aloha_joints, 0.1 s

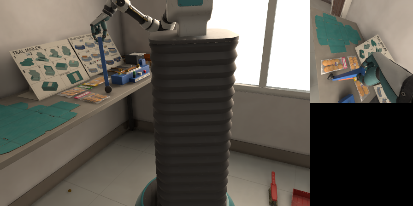R joints 8 39 130 42 -91 12, 428 -298 1079, 0 0 -100, 97 26 0, 6, tips 14 32 124, 15 62 125, 7 45 63, -10 43 56, -22 42 51. Torso joints 459. Base. Camera 96 1105 1277, 3 -92 -38, -100 -2 -5
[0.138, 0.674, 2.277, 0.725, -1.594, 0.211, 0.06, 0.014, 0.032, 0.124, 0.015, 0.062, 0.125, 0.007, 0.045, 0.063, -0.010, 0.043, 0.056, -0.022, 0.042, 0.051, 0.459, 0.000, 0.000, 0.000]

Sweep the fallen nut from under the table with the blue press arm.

[0.174, 0.560, 2.318, 0.655, -1.708, 0.187, 0.00, 0.018, 0.052, 0.117, 0.019, 0.043, 0.118, 0.006, 0.044, 0.063, -0.010, 0.043, 0.056, -0.021, 0.041, 0.052, 0.459, 0.000, 0.000, 0.000]
